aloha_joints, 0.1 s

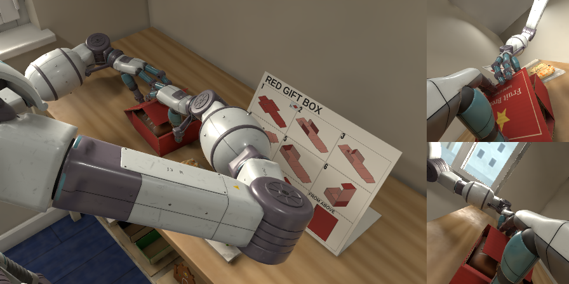R joints 63 49 -81 105 115 -25 -58, 570 3 91, 9 45 -89, 17 87 46, 119, tips 22 -23 148, 30 134 151, 5 135 152. L joints 28 24 -12 84 103 -77 -78, 637 119 73, 9 -65 -75, -9 75 -66, 119, tips 19 18 150, 30 -129 154, 6 -130 155. Torso joints 565. Base. Camera -119 -759 938, 56 46 -68, 64 -77 0
[0.481, 0.423, -0.212, 1.462, 1.790, -1.336, -1.358, 1.00, 0.019, 0.018, 0.150, 0.030, -0.129, 0.154, 0.006, -0.130, 0.155, 1.093, 0.848, -1.417, 1.833, 2.001, -0.434, -1.018, 1.00, 0.022, -0.023, 0.148, 0.030, 0.134, 0.151, 0.005, 0.135, 0.152, 0.565, 0.000, 0.000, 0.000]

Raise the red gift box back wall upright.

[0.483, 0.423, -0.220, 1.486, 1.778, -1.326, -1.328, 0.93, 0.024, 0.009, 0.154, 0.030, -0.130, 0.154, 0.006, -0.130, 0.155, 1.118, 0.843, -1.442, 1.832, 1.974, -0.434, -0.978, 1.00, 0.021, -0.017, 0.150, 0.030, 0.134, 0.150, 0.005, 0.135, 0.152, 0.565, 0.000, 0.000, 0.000]
